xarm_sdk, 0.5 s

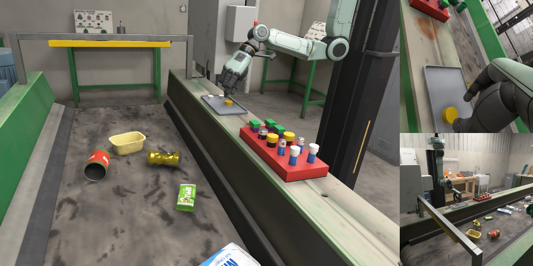R 522 0 258, 19 -17 -97, 76 65 4, 21, tips 20 28 149, 20 85 150, 8 52 90, -14 48 80. Base. Camera 997 1055 590, -29 -86 -41, -95 30 5
arm.set_servo_cartesian([521.6, 0.1, 257.5, 177.9, 14.8, 130.0])
arm.set_gripper_position(154)
arm.move_thumb(19.9, 28.5, 148.6)
arm.move_index(19.8, 84.7, 150.1)
arm.move_middle(7.8, 52.2, 89.5)
arm.move_ring(-13.8, 48.1, 79.7)
base.move(0.0, 0.0, 0.0)

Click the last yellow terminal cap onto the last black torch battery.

arm.set_servo_cartesian([521.3, -3.0, 243.9, 178.1, 15.2, 130.1])
arm.set_gripper_position(156)
arm.move_thumb(19.7, 28.5, 148.6)
arm.move_index(19.6, 84.9, 150.1)
arm.move_middle(7.4, 52.8, 89.3)
arm.move_ring(-13.8, 48.3, 78.9)
base.move(-0.2, 0.0, 0.0)
